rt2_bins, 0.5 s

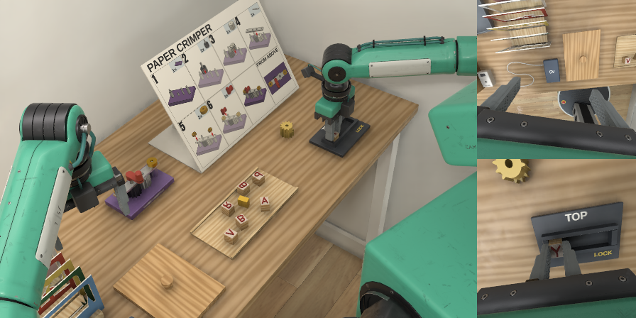R 652 -258 40, 0 0 -100, 30 -95 0, 19. L 519 399 296, 0 0 -100, 0 -100 0, 110. Camera -141 503 1013, 62 -37 -70, -57 -82 -6

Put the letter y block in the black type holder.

0 128 128 130 128 127 128 171 128 128 128 128 128 128 0
